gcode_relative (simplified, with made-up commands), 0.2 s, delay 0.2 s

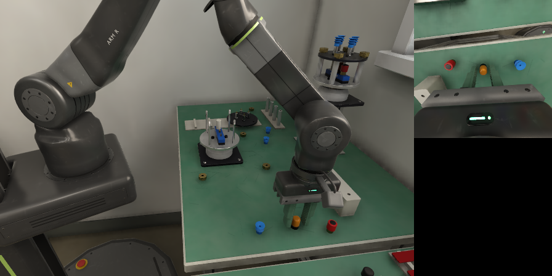R 455 -386 842, 0 0 -100, -93 37 0, 29. Base. Camera 119 -612 1259, 40 76 -51, 88 -47 -1

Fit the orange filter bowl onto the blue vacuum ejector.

G91 G1 X0.0 Y0.2 Z4.8 A0.0 B0.0 C0.0 S0.5
